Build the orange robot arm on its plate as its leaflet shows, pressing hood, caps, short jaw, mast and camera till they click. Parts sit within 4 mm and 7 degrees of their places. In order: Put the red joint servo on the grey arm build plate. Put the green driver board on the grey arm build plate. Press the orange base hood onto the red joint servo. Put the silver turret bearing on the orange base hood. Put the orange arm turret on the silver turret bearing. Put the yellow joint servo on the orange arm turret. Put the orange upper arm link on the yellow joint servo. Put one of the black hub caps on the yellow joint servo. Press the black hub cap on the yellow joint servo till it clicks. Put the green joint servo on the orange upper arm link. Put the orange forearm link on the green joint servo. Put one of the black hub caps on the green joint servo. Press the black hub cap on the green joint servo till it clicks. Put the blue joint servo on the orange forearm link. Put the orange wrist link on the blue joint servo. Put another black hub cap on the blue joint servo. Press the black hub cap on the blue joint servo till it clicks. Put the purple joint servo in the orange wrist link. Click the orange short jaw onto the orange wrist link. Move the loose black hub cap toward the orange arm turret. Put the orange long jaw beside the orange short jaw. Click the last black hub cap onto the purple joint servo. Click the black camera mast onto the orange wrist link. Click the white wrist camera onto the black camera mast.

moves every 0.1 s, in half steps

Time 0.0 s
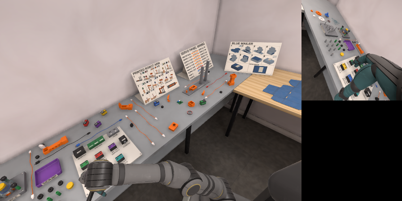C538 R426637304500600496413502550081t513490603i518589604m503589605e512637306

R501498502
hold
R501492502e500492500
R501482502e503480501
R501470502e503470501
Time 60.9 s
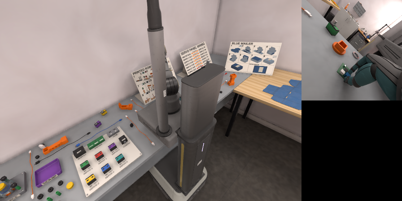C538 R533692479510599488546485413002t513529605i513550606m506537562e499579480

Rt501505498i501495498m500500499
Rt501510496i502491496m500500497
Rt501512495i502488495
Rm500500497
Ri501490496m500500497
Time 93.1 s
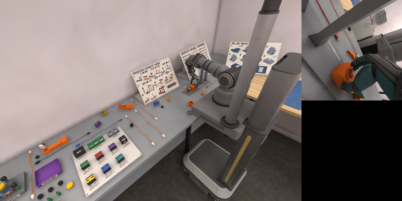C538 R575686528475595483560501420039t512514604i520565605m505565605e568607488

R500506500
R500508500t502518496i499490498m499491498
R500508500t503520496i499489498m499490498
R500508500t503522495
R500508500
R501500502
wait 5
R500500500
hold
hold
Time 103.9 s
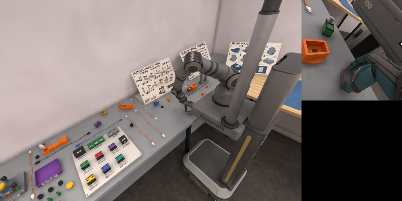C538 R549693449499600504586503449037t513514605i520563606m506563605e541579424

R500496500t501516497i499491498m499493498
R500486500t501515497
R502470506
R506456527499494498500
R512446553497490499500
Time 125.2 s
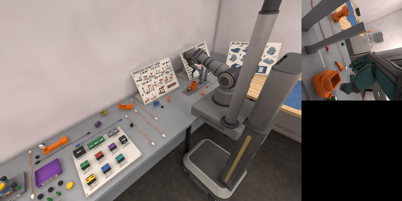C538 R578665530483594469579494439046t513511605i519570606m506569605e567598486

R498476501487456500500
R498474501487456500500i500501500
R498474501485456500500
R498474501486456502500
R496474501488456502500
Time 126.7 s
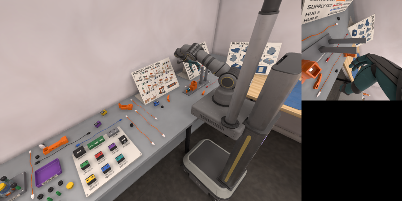C538 R578647531526580447591498542048t513509605i520570605m506570605e555583470

R490476503490456507500
R490476503488456510500
R492476500488458510500
R492474500490458509500
R492474500490458509500
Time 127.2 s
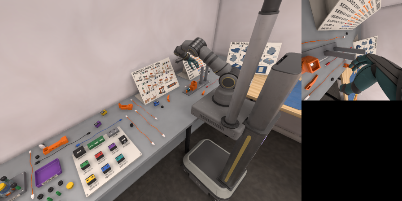C538 R576642531537579450574508567048t513509605i520570605m506570605e556573463

R490474501490456509500
R490476503490456509500
R489478504491456511500
R489478504491458511500
R490478501491458511500
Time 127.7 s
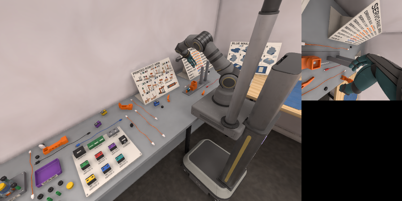C538 R574637533547578459545518587048t513509605i520570605m506570605e562564456

R489478499491458511500
R487478498491456513500
R487478498491456513500
R487478498491456513500
R487480498491458513500
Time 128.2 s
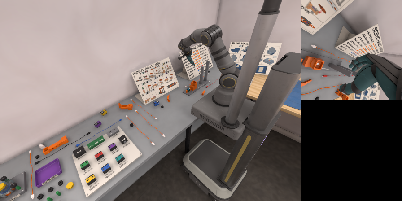C538 R571632533552581472508528596048t513509605i520570605m506570605e570556451

R484482496493458513500
R486482494494458514500
R485482492494458514500
R486482494494458514500
R485484492494458514500
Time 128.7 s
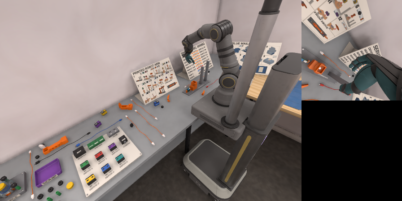C538 R567628532550585485473531591048t513509605i520570605m506570605e580551446

R482484491494456514500
R482484489494456514500
R481486487496456514500
R479488488496458514500
R479488486496458514500
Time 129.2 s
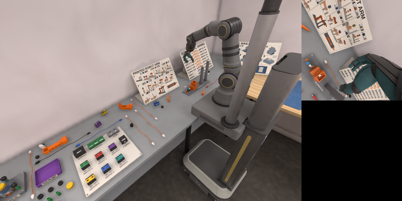C538 R563625530544590497444530577048t513509605i520570605m506570605e588548442

R481490485496458514500
R480490481498456513500
R476492478498456513500
R476492476500456513500
R475494474500456513500
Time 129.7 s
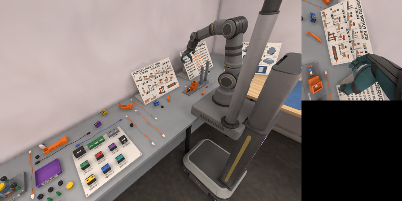C538 R556623526533594510417524550048t513509605i520570605m506570605e592547439

R475496472500456513500
R472498471500456513500
R473500468500456513500
R472500465502454512500
R472500463504454511500
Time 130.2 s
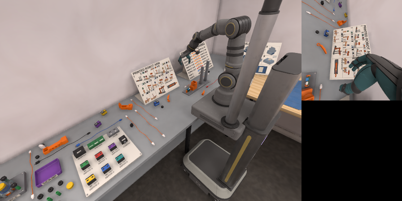C538 R549623519518596520403515518048t513509605i520570605m506570605e594547437

R470502457503454510500
R469504453503456510500
R469506447505456509500
R468508445505456509500
R468510445507456508500
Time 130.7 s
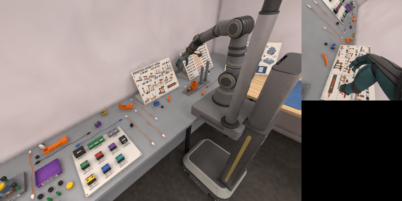C538 R542623509504596527401508487048t513509605i520570605m506570605e596546435

R468512443506456506500
R468510443508456506500
R467510439508454504500
R466510437508454504500
R466510437509456503500
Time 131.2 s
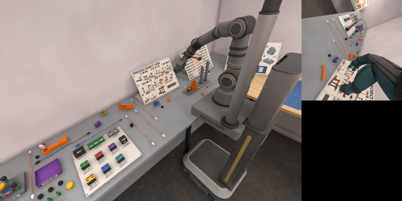C538 R534625495490594531411506454048t513509605i520570605m506570605e597546433

R470506444511456503500
R475502453511458501500
R485500473506472500500
hold
hold
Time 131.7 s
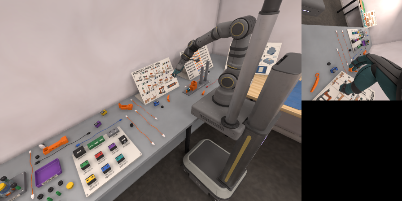C538 R528626484479592534429509430048t513509605i520570605m506570605e597546432

R501500502500500500500
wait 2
B500506500
B500517500
B501529500
B501540500
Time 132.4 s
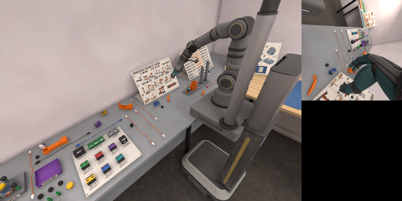C538 R524626481478592533429509430048t513509605i520570605m506570605e593546428

B501550500
B501559500
B501565500
B501568500
B501570500
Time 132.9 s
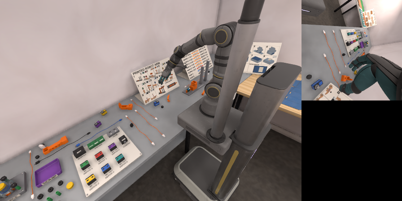C538 R502626464479592534429509430048t513509605i520570605m506570605e569546410

B501569500
B501565500
B501559500
R503498503 B501552500
B501543500
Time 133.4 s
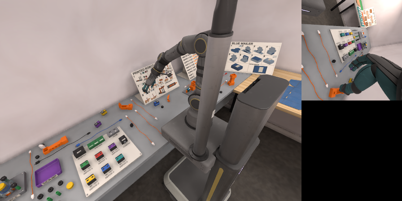C538 R476626444479592534429509430048t513509605i520570605m506570605e544546390

B501531500
B500519500
B501508500
B509501500
B523498500
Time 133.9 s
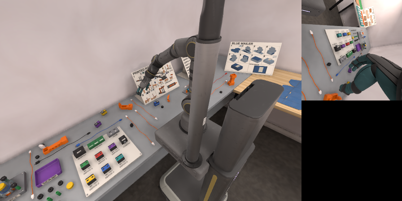C538 R467626437479592534429509431048t513509605i520570605m506570605e536546386

B538499500
B550499500
B559499500
B563499500
B564499500
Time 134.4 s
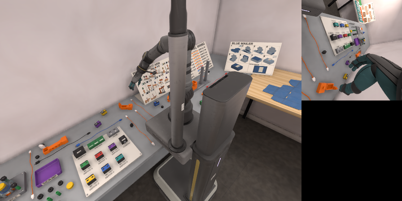C538 R451626458479592534429509430048t513509605i520570605m506570605e520546406

B560499500
B553499500
B542499500
B528499500
B513500500
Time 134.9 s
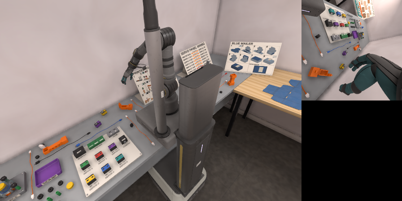C538 R435627478479592533429509430048t513509605i520570605m506570605e505546425

hold
hold
hold
hold
R497500490492486502500
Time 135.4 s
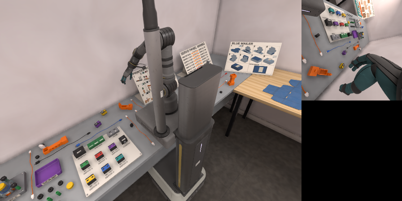C538 R435626478479592534429509430048t513509605i520570605m506570605e505546426

R492504473484476503500
R475520445478482503500
R455538424480498502500
R442546415485520500500
R438542423493534498500
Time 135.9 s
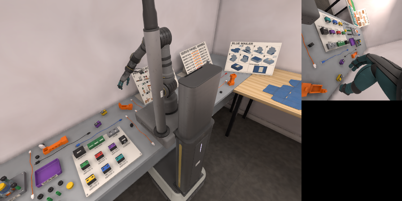C538 R430631467475595521435499424048t513509605i520570605m506570605e501546428

R439538437499542496500
R440536449501544497500
R443534459504546499500
R445532465506546498500
R445530471506546498500
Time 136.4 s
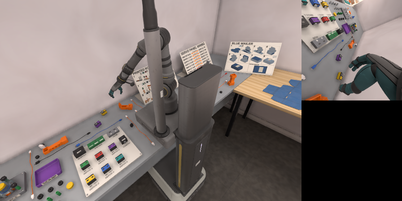C538 R415640454486595528412501453048t513509605i520570605m506570605e499546426

R442530474506544498500
R439528479506546498500
R438528483508546498500
R437528486508546500500
R436528488508544500500
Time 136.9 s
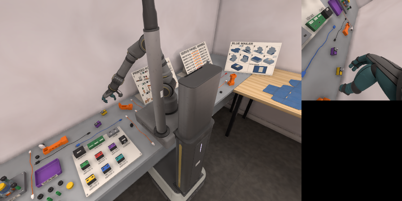C538 R404647449498594534402504482048t513509605i520570605m506570605e486549428

R433528493506544500500e422532512
R432532496506546500500
R431538500509546501500
R430542505509546501500
R429546514509544501500
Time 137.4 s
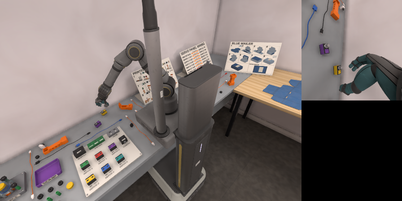C538 R389655448512592538402505518048t513509605i520570605m506570605e467558429

R427552522509544501500
R425562536509544501500
R424568546509544501500
R433572554509538501500
R448568556507532502500
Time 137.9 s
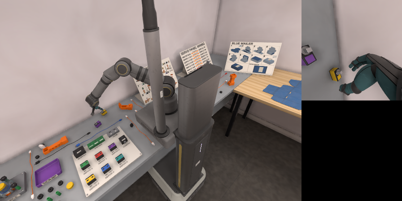C538 R372670456526589537415503553048t513509605i520570605m506570605e448580430

R467556548507524502500
R482540537504518501500
R492522521503510501500
hold
R499500504
